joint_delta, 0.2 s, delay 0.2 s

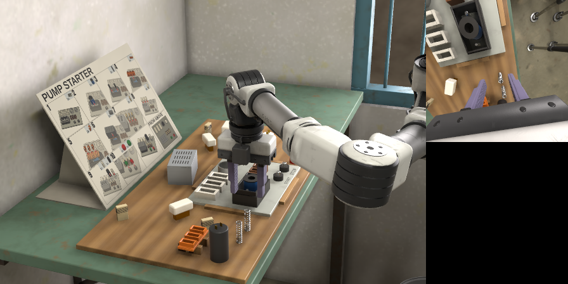R joints -90 93 82 126 82 94 44, 584 170 100, 0 -2 -100, -99 -16 0, 48. Torso joints 588. Camera -35 1311 791, 48 -78 -41, -86 -51 -3

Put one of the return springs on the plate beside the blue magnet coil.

R477484512500521502525500 T501
